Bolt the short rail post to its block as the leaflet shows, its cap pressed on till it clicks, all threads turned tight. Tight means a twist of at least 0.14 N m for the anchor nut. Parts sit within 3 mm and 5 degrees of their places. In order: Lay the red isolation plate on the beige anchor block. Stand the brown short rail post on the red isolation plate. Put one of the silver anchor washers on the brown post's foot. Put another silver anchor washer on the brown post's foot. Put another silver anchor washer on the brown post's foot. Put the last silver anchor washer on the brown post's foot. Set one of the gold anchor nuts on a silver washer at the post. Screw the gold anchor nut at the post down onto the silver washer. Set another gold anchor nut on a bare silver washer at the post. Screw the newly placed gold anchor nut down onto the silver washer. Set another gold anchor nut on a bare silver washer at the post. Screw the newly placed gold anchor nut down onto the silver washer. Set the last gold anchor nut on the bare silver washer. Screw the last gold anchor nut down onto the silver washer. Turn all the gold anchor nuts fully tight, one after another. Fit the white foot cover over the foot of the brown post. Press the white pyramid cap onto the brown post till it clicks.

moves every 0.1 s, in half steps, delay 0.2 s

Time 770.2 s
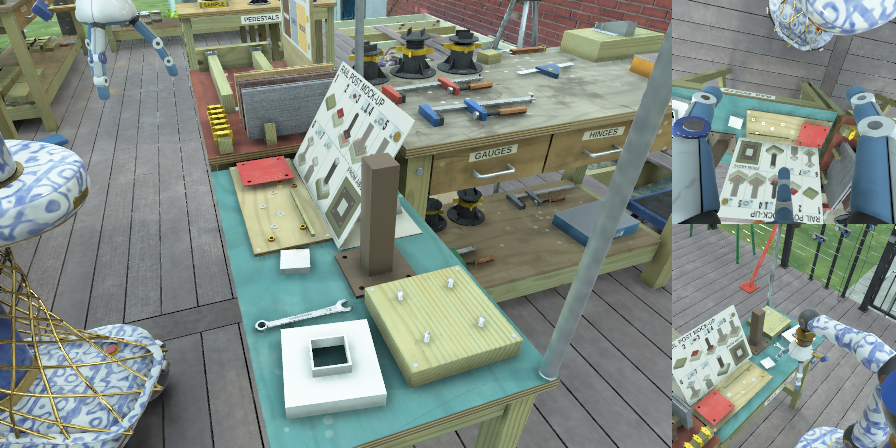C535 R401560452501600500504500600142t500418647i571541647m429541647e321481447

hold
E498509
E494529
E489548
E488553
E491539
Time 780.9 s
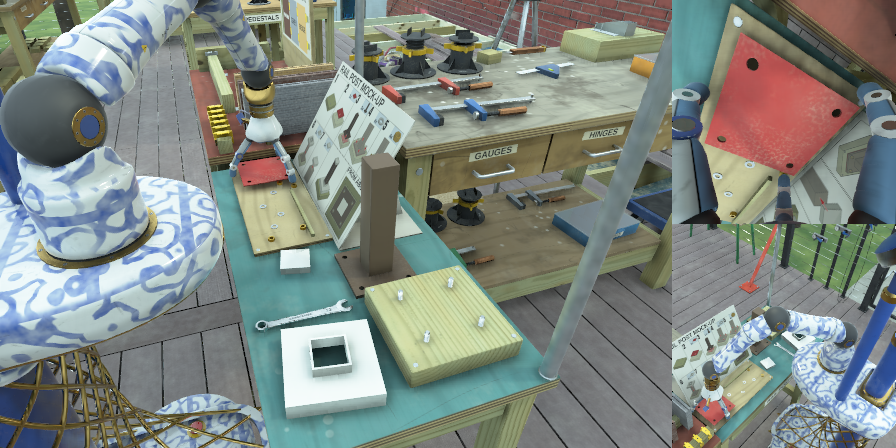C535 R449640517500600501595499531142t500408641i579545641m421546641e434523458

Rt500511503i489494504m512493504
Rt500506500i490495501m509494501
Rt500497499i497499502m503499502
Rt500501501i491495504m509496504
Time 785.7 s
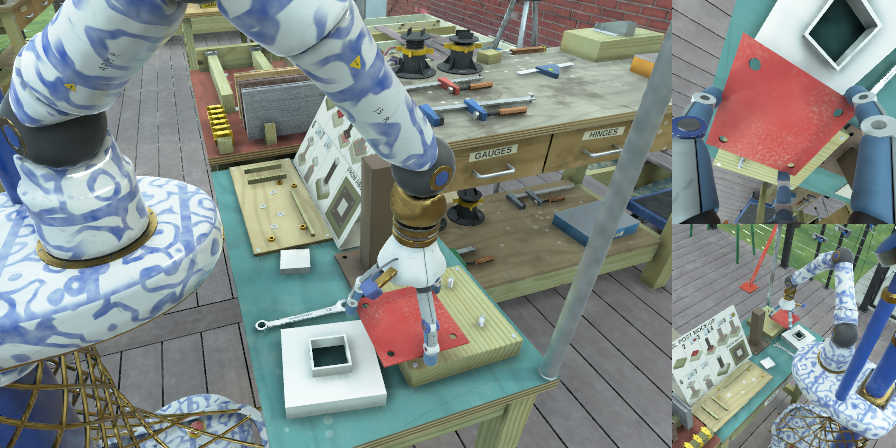C535 R520626369500600500470500595142t500420646i571540646m429540646e468504350

hold
Rt500507502
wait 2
R514502515i487495504
R530502531m515496504
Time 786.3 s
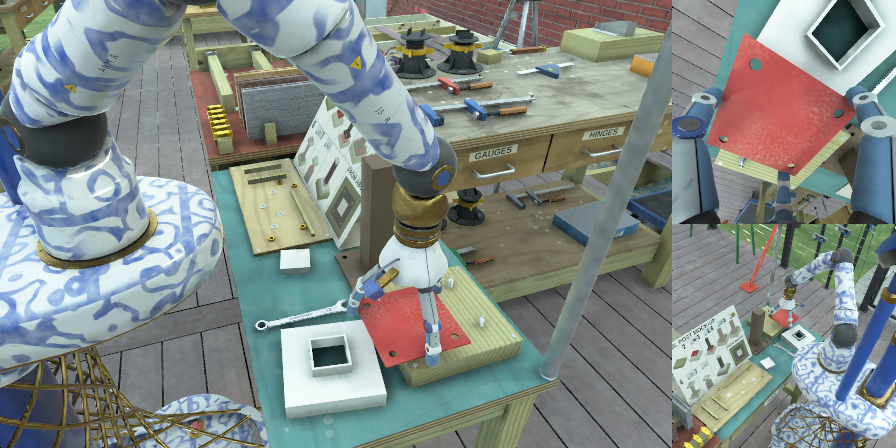C535 R520626369500600500470500595142t500421646i570541646m429540646e468504349

R547504549
R556504559
R554506558i486496504m515495505
R546508547
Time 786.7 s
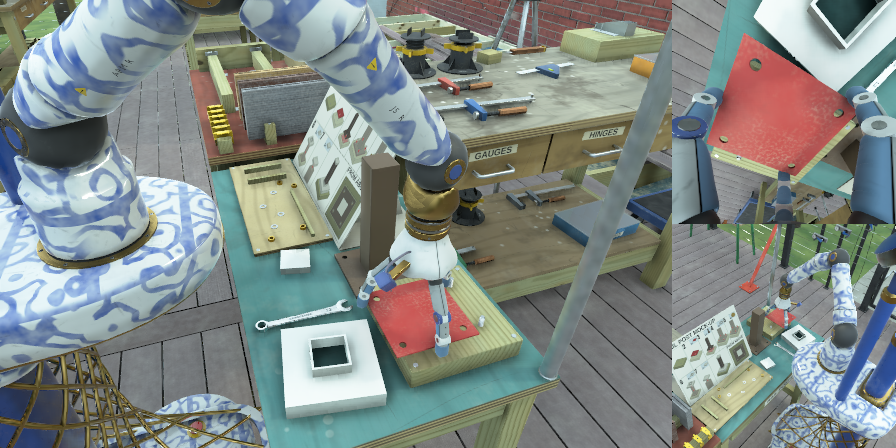C535 R526626375500600500470500595142t500421646i571541646m429541646e472507353

R527514528
R511518512
R501512503
hold
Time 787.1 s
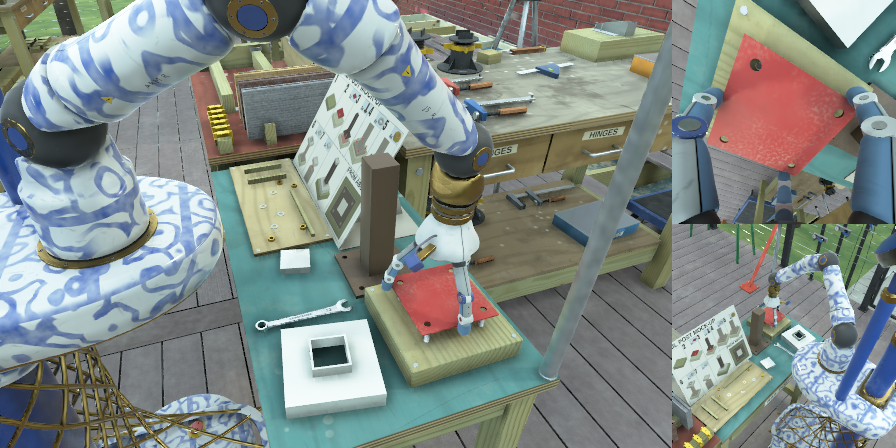C535 R535628385499600500470500595142t500421647i571541646m429541646e479514359

hold
hold
hold
R501502498
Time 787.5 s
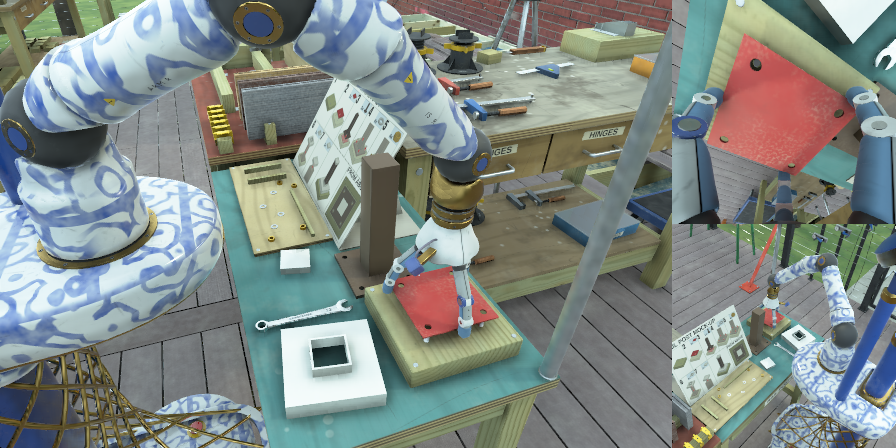C535 R535630385500600500470500595142t500421647i571541646m429541646e479514359

R501506498
R499508497
R499508497
R500510500
R500512500
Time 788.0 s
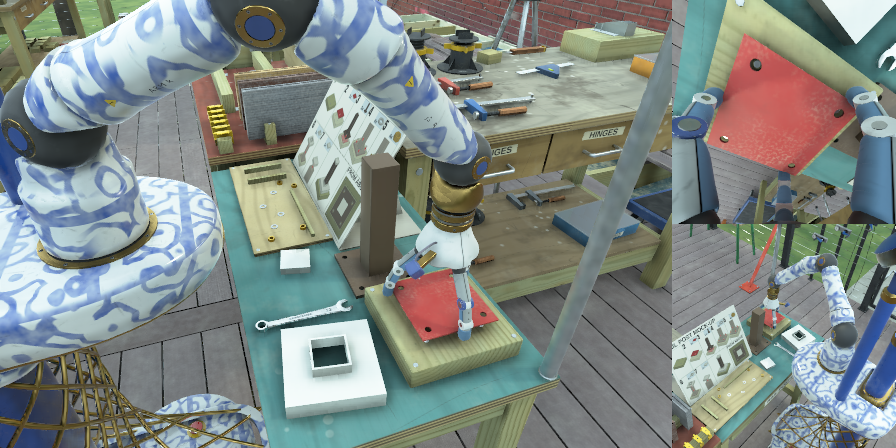C535 R535631385500600500470500595142t500421647i571541646m429541646e480515359

R500512500
R500510500
R500510500
R500510500
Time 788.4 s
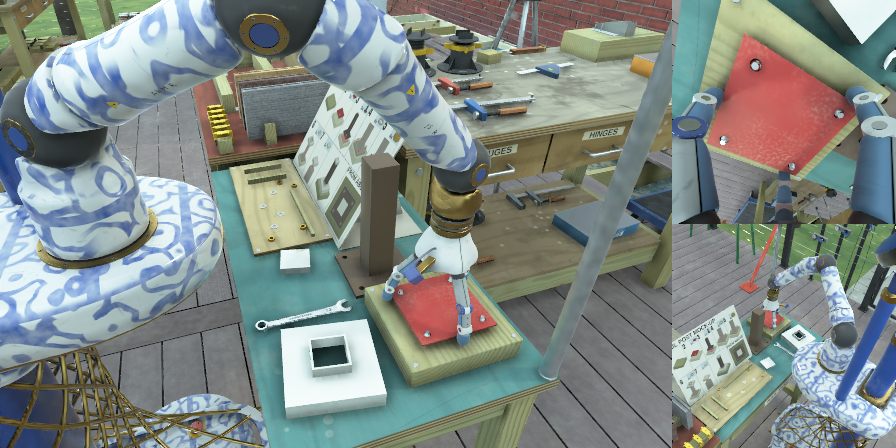C535 R535634384500600500470500595142t500421647i571541646m429541646e481517359

R500512500
R500498500
Rt500506502m515496504
hold
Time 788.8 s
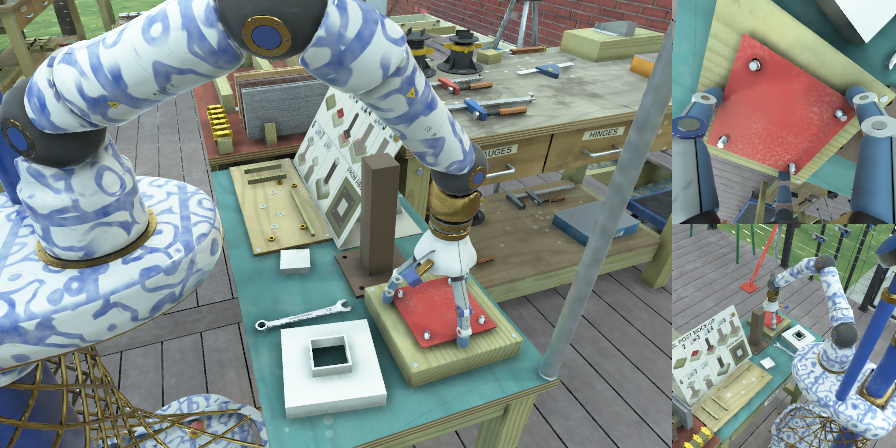C535 R535635384500600499470501595142t500421647i571541646m429541646e481517360

hold
hold
Rm515495505
Rt500503501i492498503m508497503
Rt500501500i499500500m501500500
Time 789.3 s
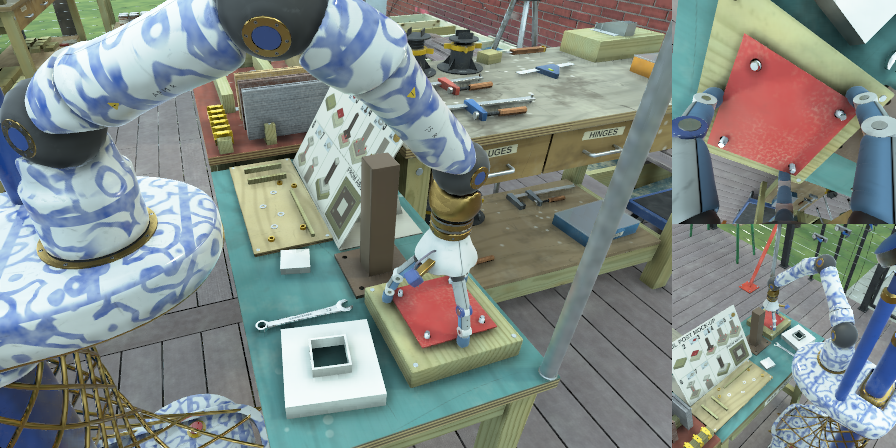C535 R535635384500600500470500595142t500421647i571541646m429542646e481517360

R500498500t500499500i501500500m499500500
R500496500t500498500i501501500m499501500
Rt500498500i501501500m499501500
Rt500497499i502501499m499501499
Rt500495498m498501499
Rm498500499
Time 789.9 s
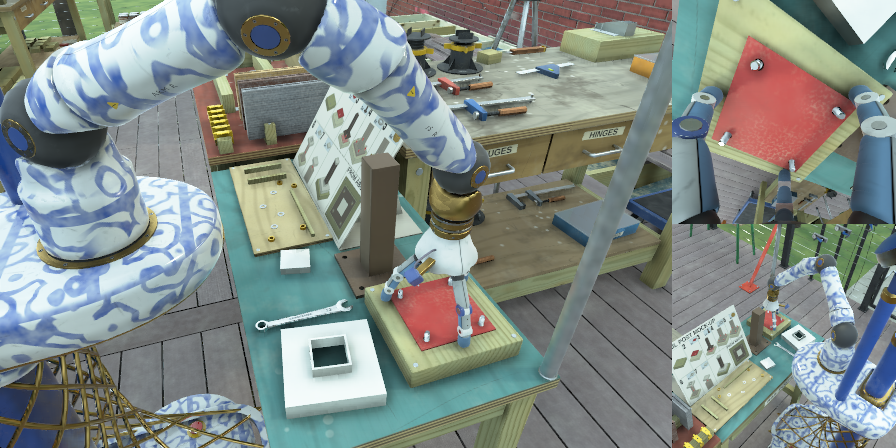C535 R535634384500600500470500595142t500418646i573543645m427543645e481517360

hold
R500494500t500509502i495497502m505497502
R500486500t500515502i490494502m510494502
R497470501498502499500m510494502
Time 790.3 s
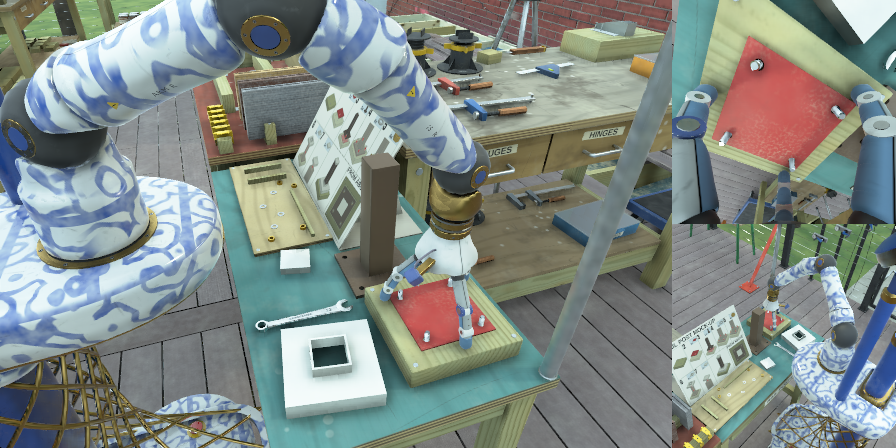C535 R535634384500600500470500595142t500414645i574543644m425543644e481517360

R497448503500508500500t500509500i491495501m509495501
R494424506500522500500t500506500i490494500m509494500
R487404508501540503500i490494500m510494500
R482394515501552503500t500504500i490494500m510494500
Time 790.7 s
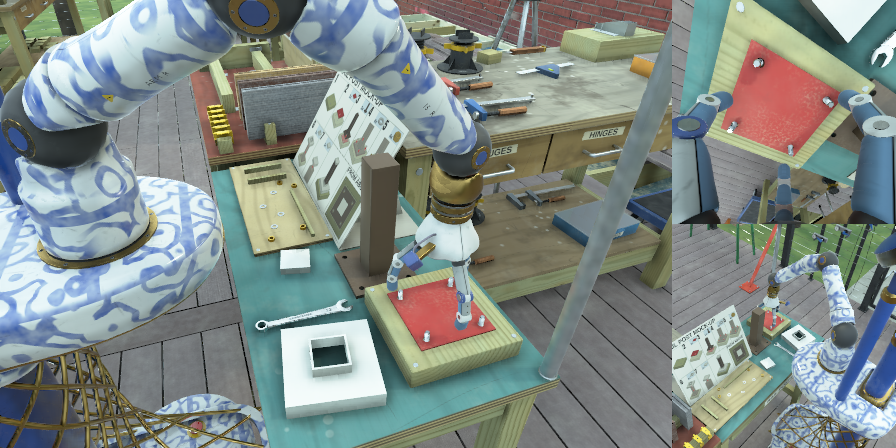C535 R535626385500600500474500596126t500431647i563536647m438536647e479513360

R482392517501558503500t500505500i490494500m510494500
R481392519501560503500t500506500i490494500m510494500
R480390521503560503500t500507500i490495500m510495500
R478394528503562505500t500508500i496498500m504498500
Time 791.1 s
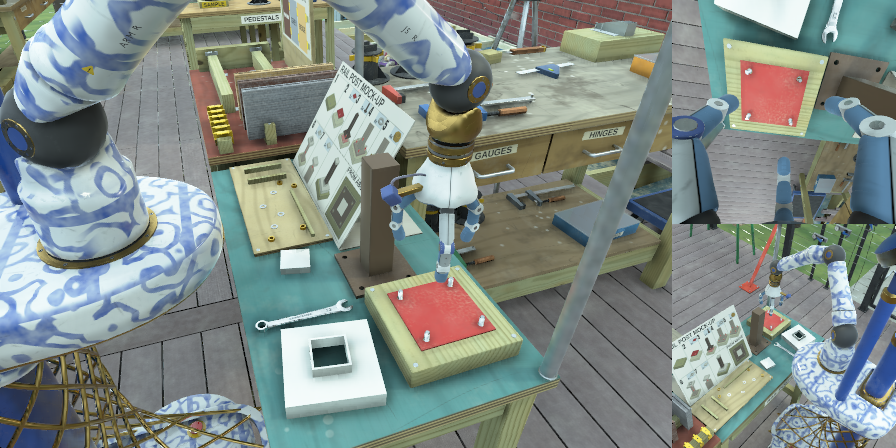C535 R531604388500600501511499599102t500437647i550528647m450528647e469498363

R474402542501566504500t500509500i496498500m504498500
R468418559499568504500t500509500i498499500
R459440579497570501500t500499500i495497500m504497500e460466544
R456458589497568501500t500500499i499499500m501499500
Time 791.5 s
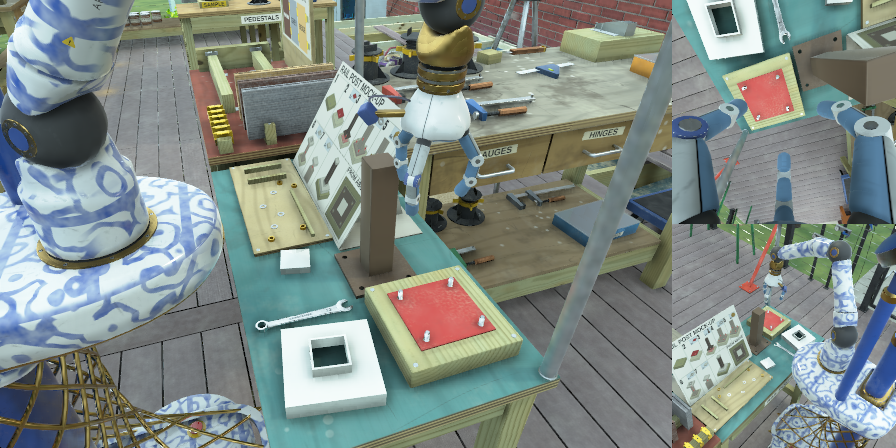C535 R525580397499600502560499580083t500449647i542525647m458525647e456484373

R455470592497566501500t500501500i499499500m501499500
R461480586497558501500t500508499i494497499m506497499
R469492568498546499500t500503500i501501500m499501500
R480504542498530499500t500501500
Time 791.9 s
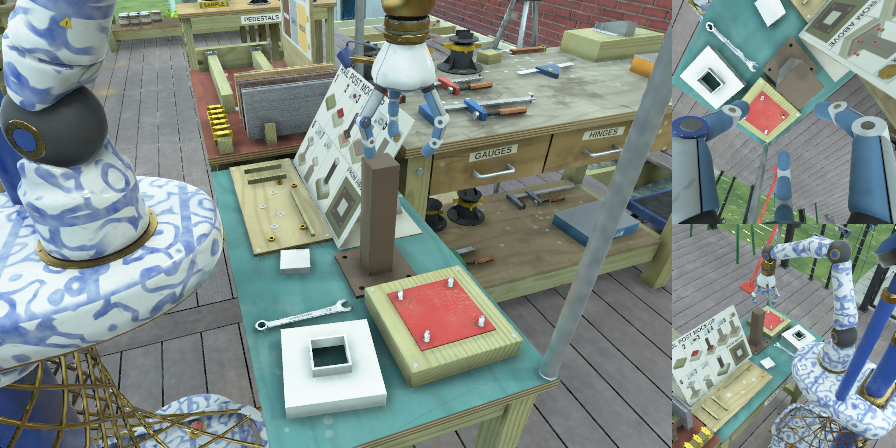C535 R517574414500600501588500548080t500449646i540523647m459523647e450480380

R490516518500514500500
R499520504
hold
hold
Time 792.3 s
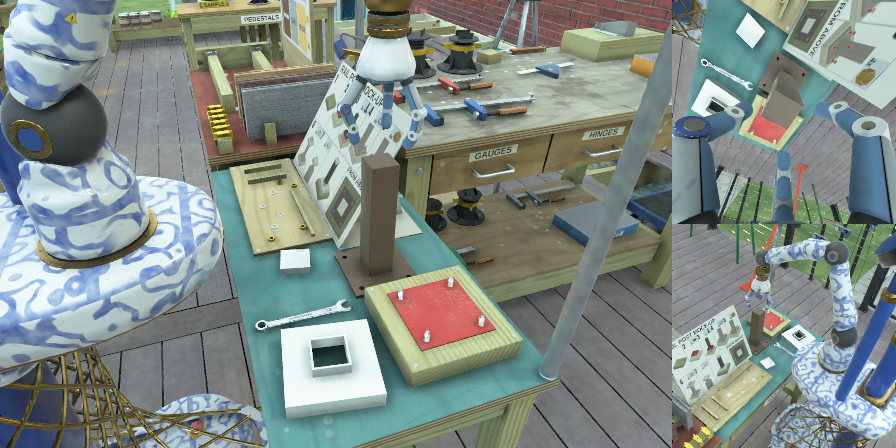C535 R514575422500600500595500531079t500452646i541524647m459524647e449479386

R498500499
hold
hold
hold
R500514500
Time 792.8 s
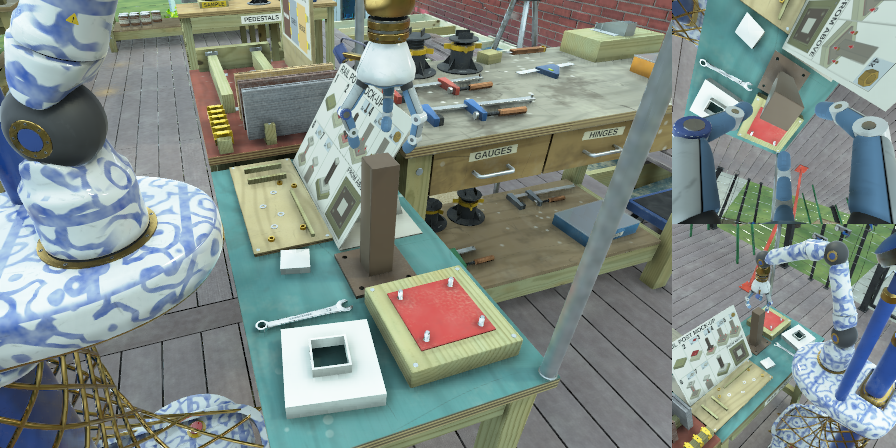C535 R514576422500600500595500531080t500452646i541524647m459524647e449480385

R501532498
R501550498
R499560497
R498558499
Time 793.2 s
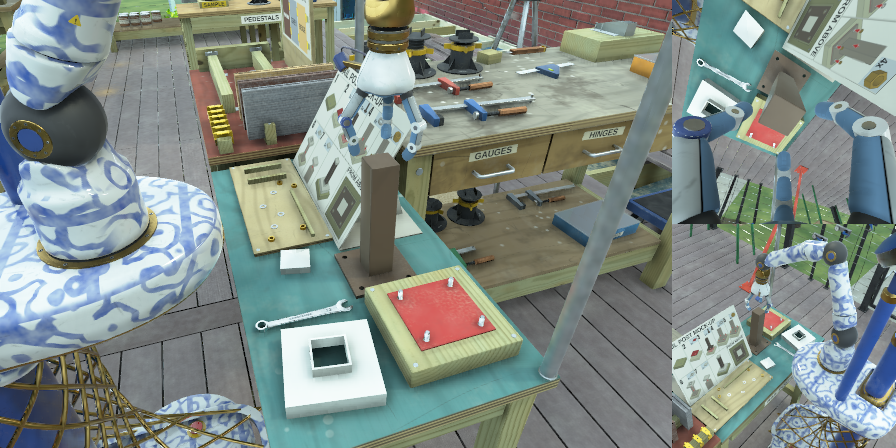C535 R514581422500600500595500531080t500452646i541524647m458524647e451480386

R500546500
R498534499
R498522499
R500510500
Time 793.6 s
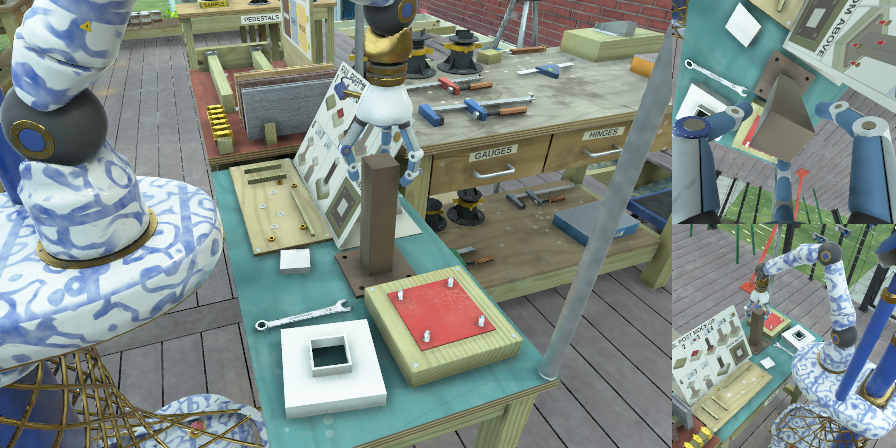C535 R514592422500600500595500531080t500452646i541524647m458524647e456484386

hold
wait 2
Rt500506500i495497500m505497500
Rt500511500i490494500m510494500
Rt500512500i490494500m510494500
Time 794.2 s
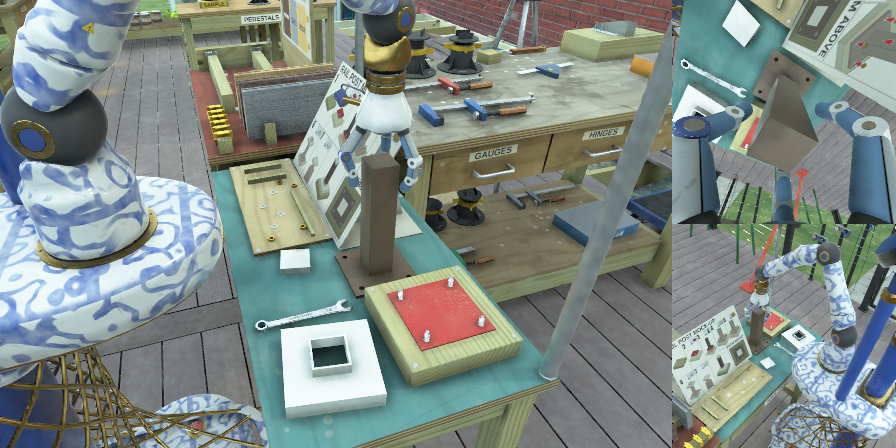C535 R514594422500600500595500531080t500452646i541524647m459524647e457485387

Rt500512500i490494500m511494500
Rt500512500i489494500m511494500
Ri500500499m500500499
Rt500512495i483490493m518490493
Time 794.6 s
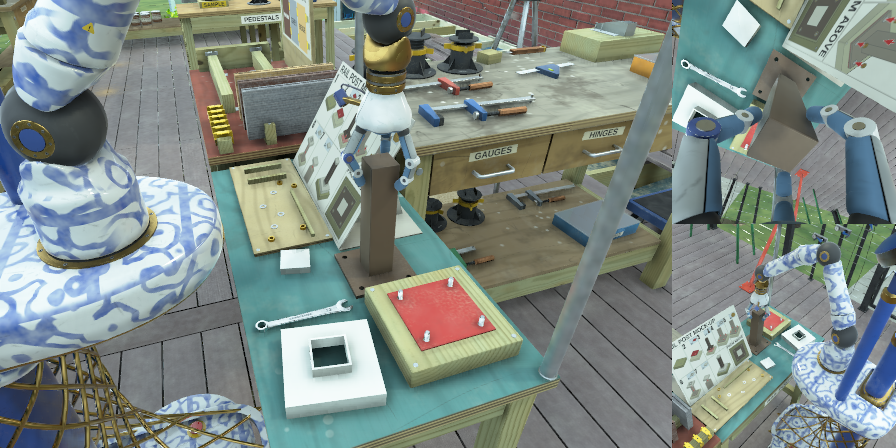C535 R514594422500600500595500531056t500465646i531518647m468518647e457485387

Rt500525488i466481481m534481481
Rt500532481i456476470m545476469
Rt500530483i457479471m544479471
Rt500526486i457483472m544482472
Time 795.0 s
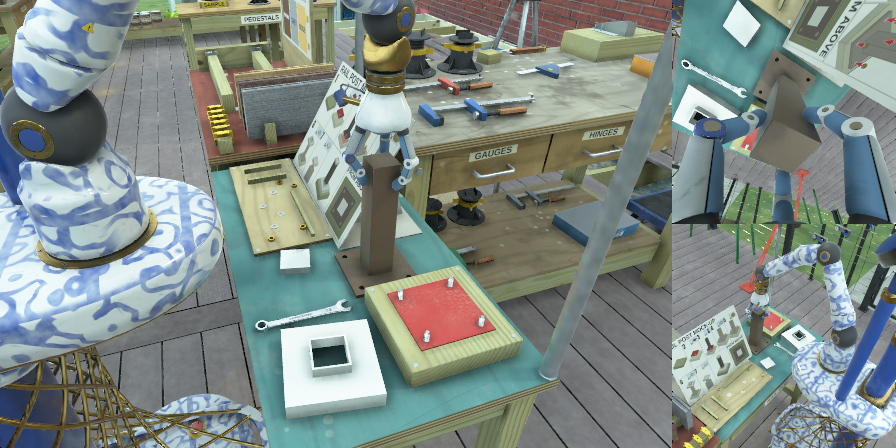C535 R514594421500600500595500531048t500471645i530514646m470515646e457485387

Rt500524488m544483473
Ri456484472m545484472
Rt500523488i456484472
hold
R500494500
R500486500t500522489i455484471m546484471
R500466500
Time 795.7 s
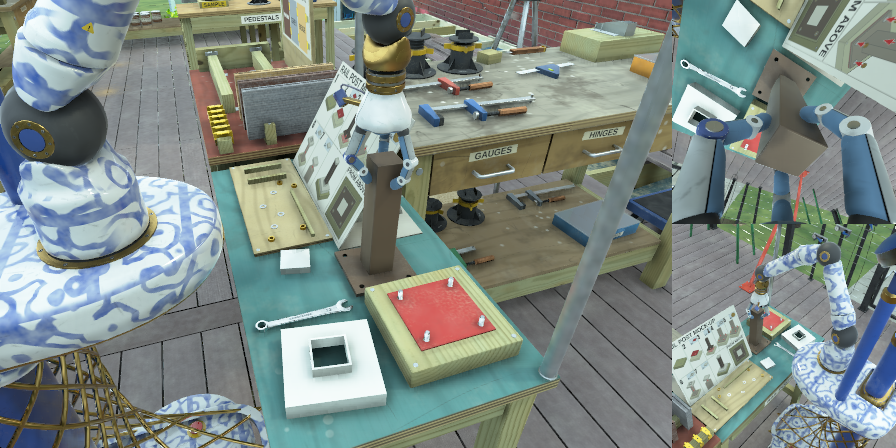C535 R514594421500600500595500531042t500476643i529512645m470512645e457484387

R503444499
R509430490502502501500t500521489i454485470m546484470
R520424477504502501500
R531432458t500520490i455486472m546485471
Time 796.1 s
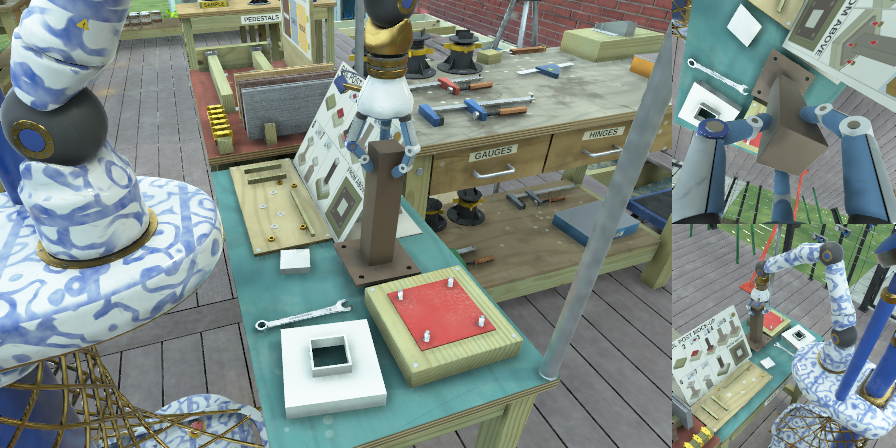C535 R514587421500600500595500531042t500477643i529512645m470513645e454483386

R536452442
R539468433
R540480429t500519491i454486471m546485472e516510470
R542486425498500499500
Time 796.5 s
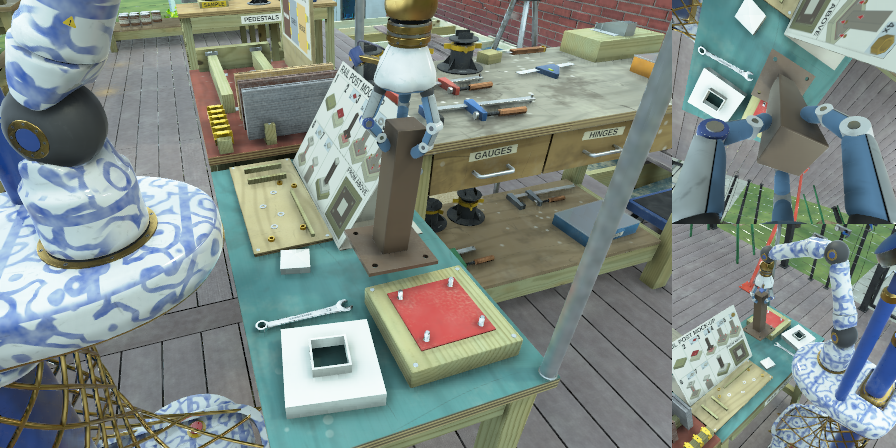C535 R520575412500600502595500531042t500477643i529513645m470513645e451481382

R542492425t500518492i454487471m546486472
R541494427498500499500t500517492m547485470
R540496429498500499500m547486471
R538498437m547487471
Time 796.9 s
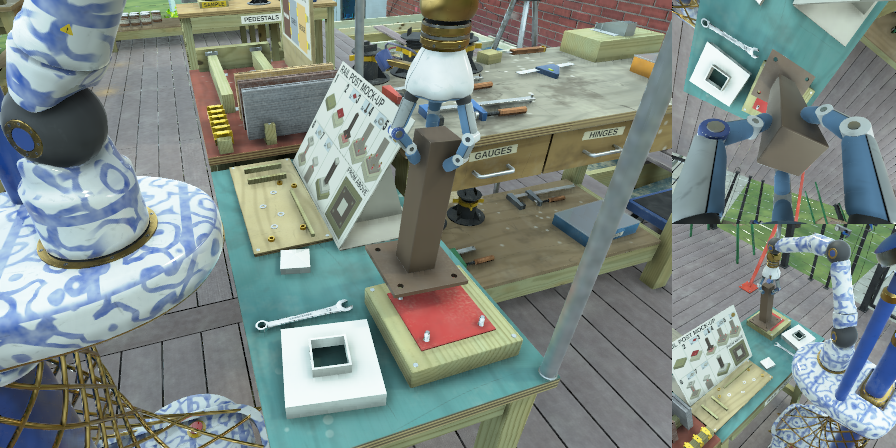C535 R529573396500600501595500531042t500477644i529513645m470513645e455483376

R529500451498500499500t500516492i454487471
R517504468
R507510485i454488471
R501510498t500515493m547487471
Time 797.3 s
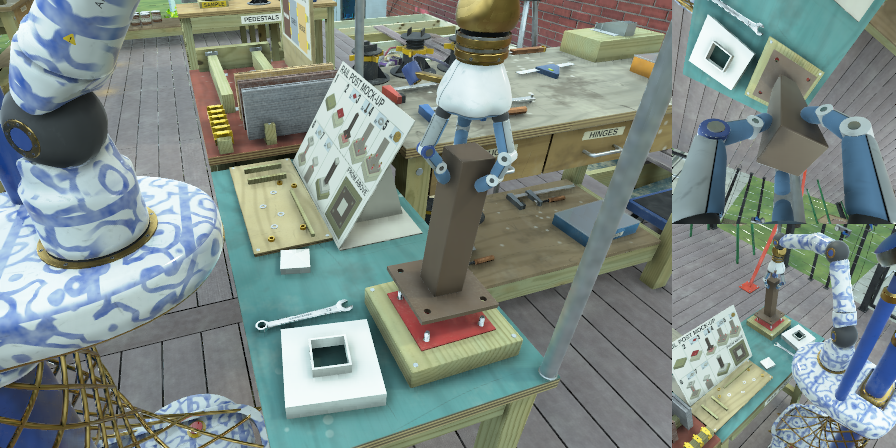C535 R536574384499600500595501531042t500477644i529513645m470514645e459487372

Rm547488471
Rt500514493
Rt500514494
Ri453489471
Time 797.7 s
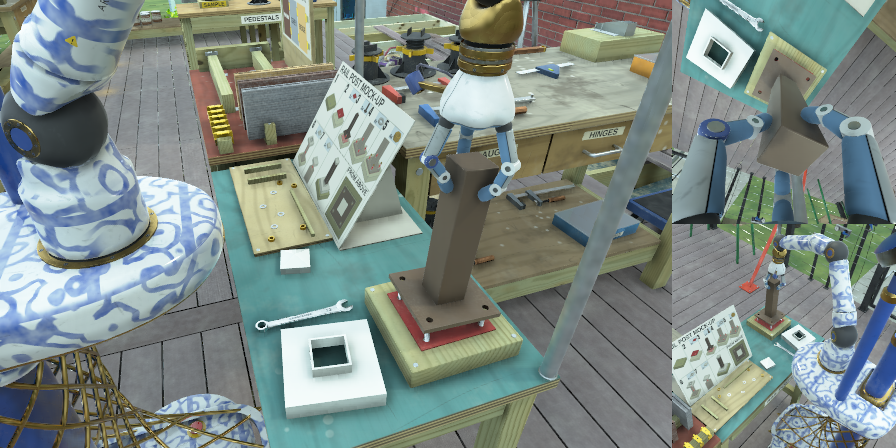C535 R537576383499600500595501531043t500477644i529513645m470514645e461488371

Rt500513494
Rm548489471
hold
Rt500512495
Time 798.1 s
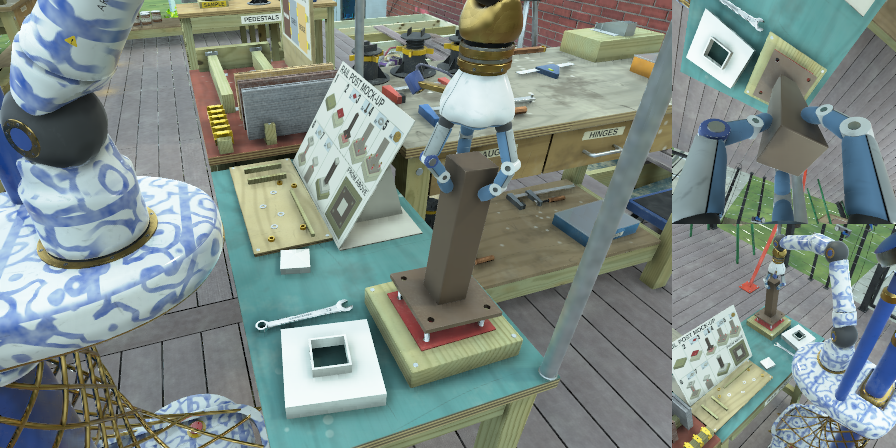C535 R537576383500600500595500531043t500477644i529514645m470514645e461488371

R500498500
R500502500
R499506502i453489470
R497506503
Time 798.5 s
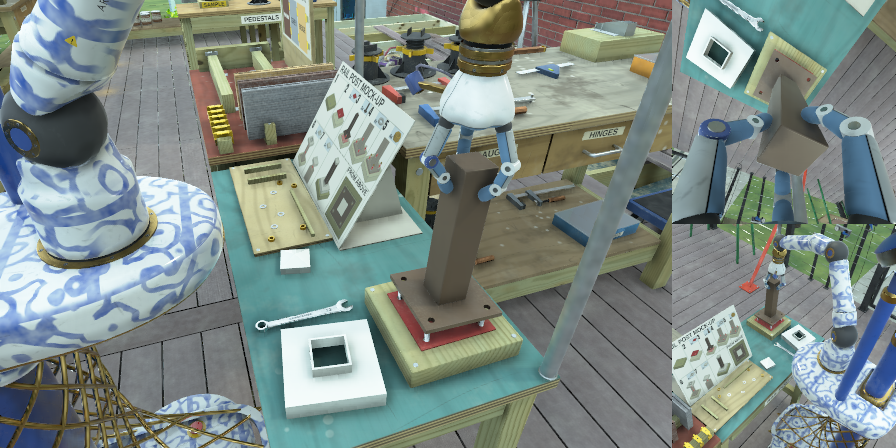C535 R537576383500600500595501531043t500477644i529514645m470514646e461488371

R497506501
R498506499
R500508500
R500508500
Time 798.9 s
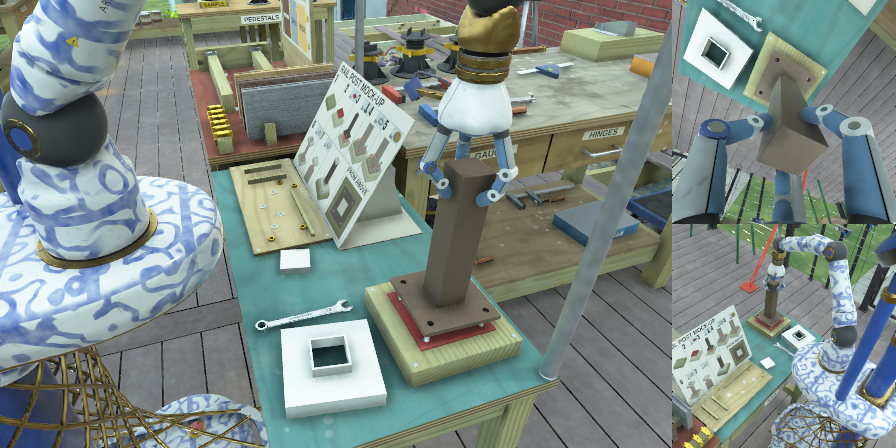C535 R537579383500600500595501531043t500477644i529514645m470514646e461489371

R500508500
R500494500
R501494498
hold
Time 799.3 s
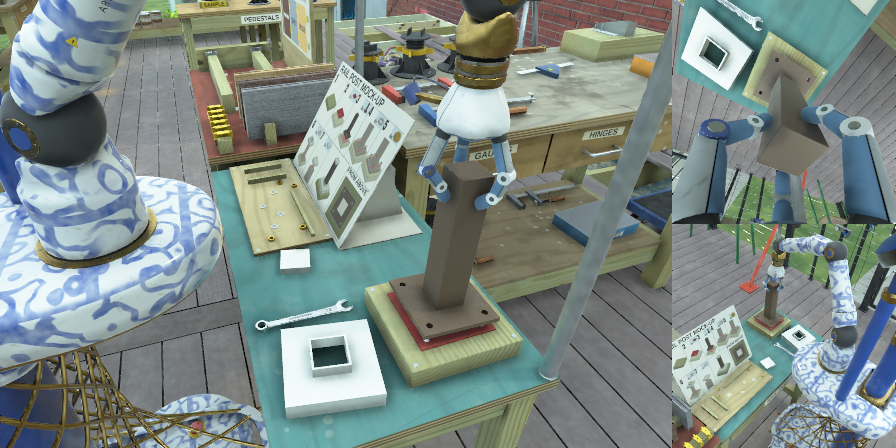C535 R536580384500600500595500531043t500477644i529514645m470514645e462489371

hold
hold
hold
R500490500498502499500
R499486502
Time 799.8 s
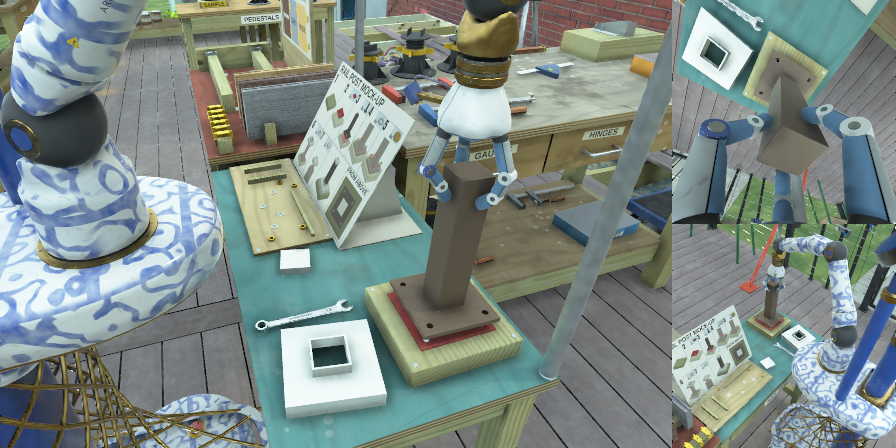C535 R537580383500600500595500531043t500477644i529514645m470514646e462489371

hold
Rt500511495
R498494499
hold
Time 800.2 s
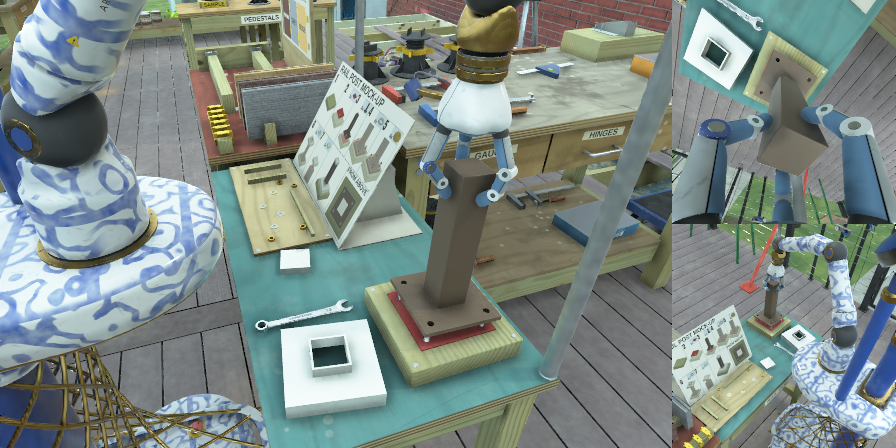C535 R537579383500600499595501530043t500477644i529514645m470514646e461488372

hold
hold
hold
R498494499
R498496499499498502500
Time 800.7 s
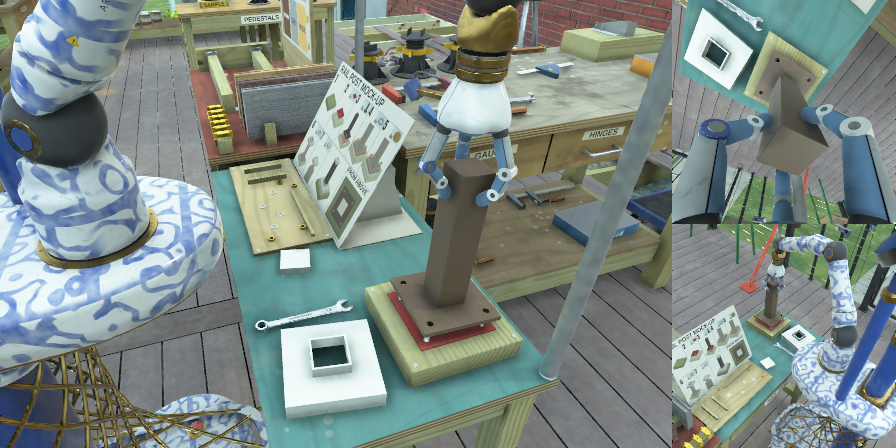C535 R537579383500600499595501530043t500477644i529514645m470514646e461488372

R498502499
R498506499
R498508499
R500506500
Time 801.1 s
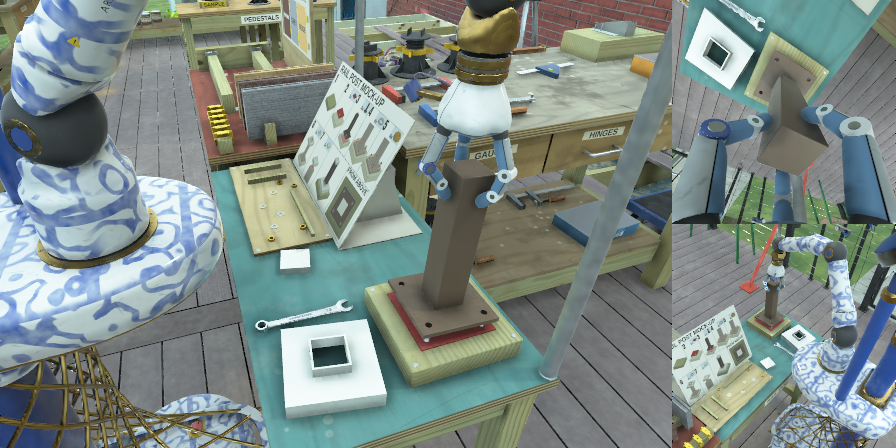C535 R536579383499600499595502531043t500477644i529514645m470514646e462489372

R499506502m548489470
R499506502
R498508499
R498508499
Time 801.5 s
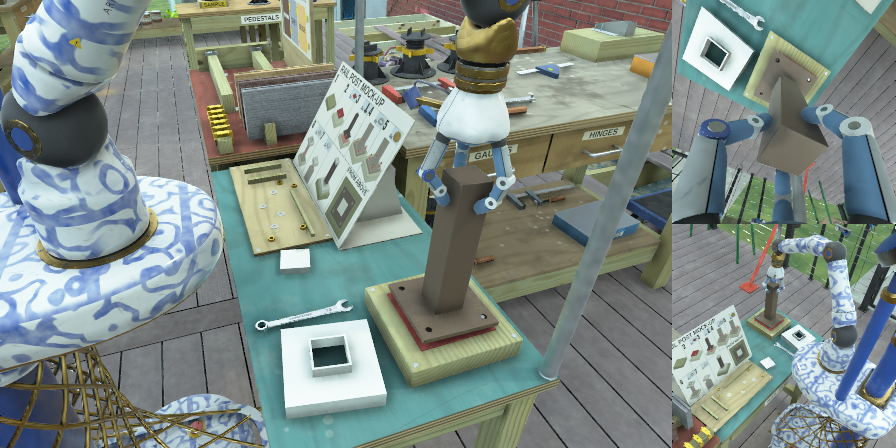C535 R536582383499600499595502531043t500477644i529514645m470514646e463489372

R498506499
R500506500
R500510500
R500496500
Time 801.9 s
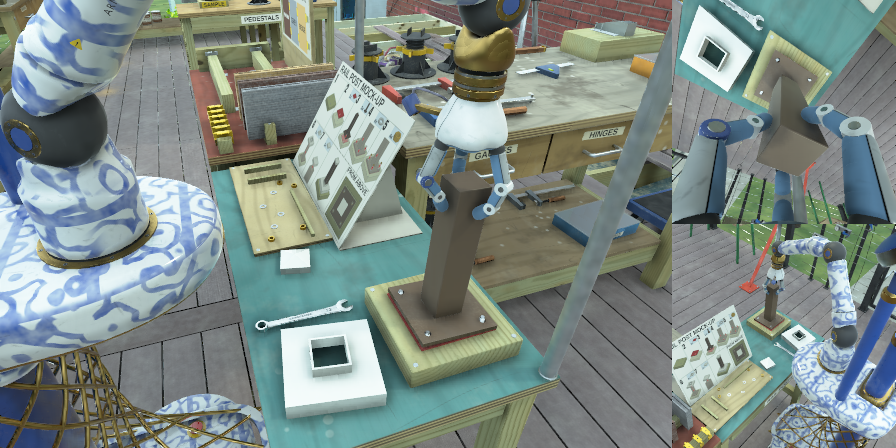C535 R536584383499600499595501531043t500477644i529514645m470514645e463490372

R502494501
hold
hold
hold
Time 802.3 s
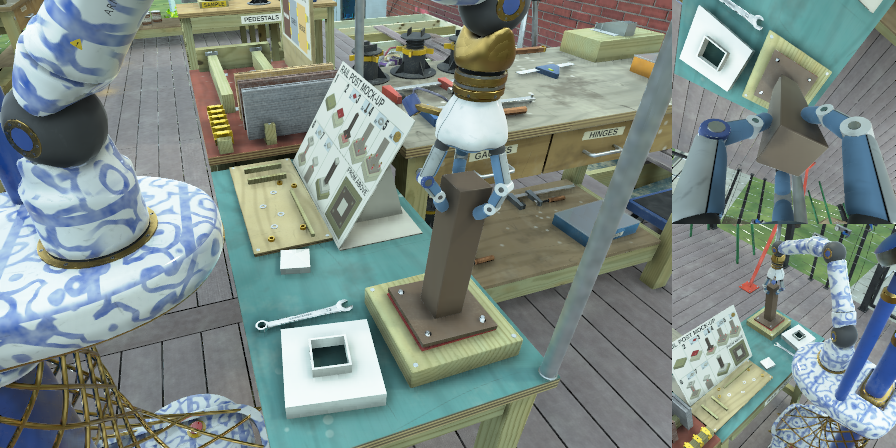C535 R536584383499600499595501531043t500477644i529514645m470514645e463490372

hold
R500500500t500510496i455489474m545489474
Rt500500501i467496487m533496487
Rt500478507i488502501m512502501
Rt500457507i522517506m479516506
Rt500453502i539526501m463525502
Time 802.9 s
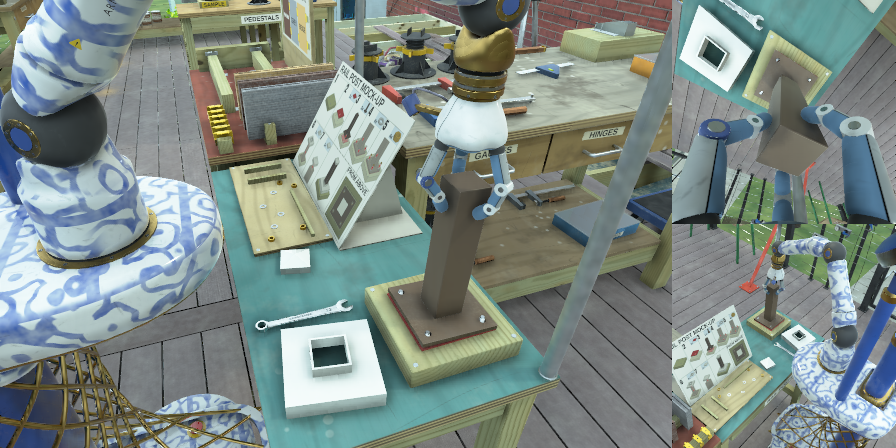C535 R536584383499600499595501531043t500476645i529513646m470514646e463490372

Rt500467496i537522498m463522498
Rt500482495i524513495m476513495
Rt500491497m490505496
hold
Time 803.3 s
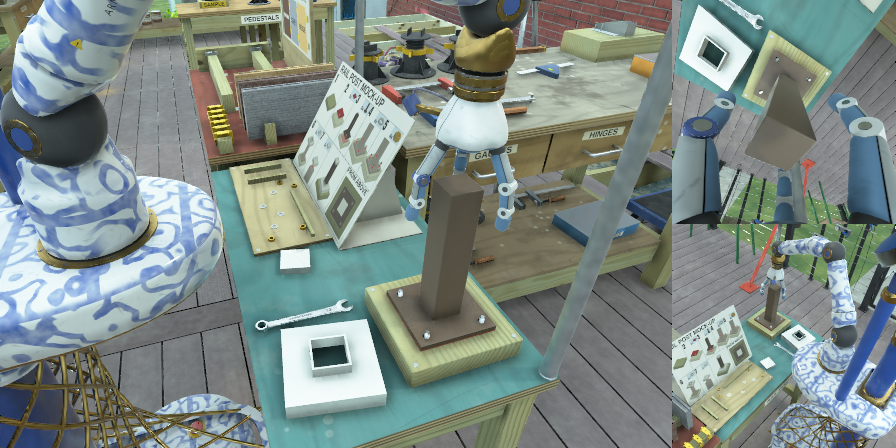C535 R536584383499600499595501531127t500427650i561536650m439536650e463490372

Rt500497499
hold
R499496502t500508500i496498500m504498500
R499490502t500513500i491495500m509495500
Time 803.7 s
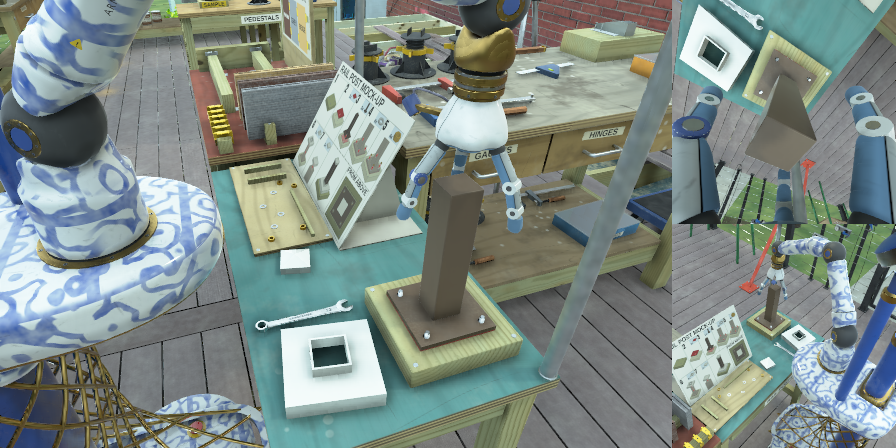C535 R536584383499600499595501531142t500417647i571541647m429541647e463490372

R500480500t500512500i491495500m510494500
R499472497t500509499i492495499m509495499
R498458499t500506500i492495499m509495500
R500436500t500505500i491495499m510494500
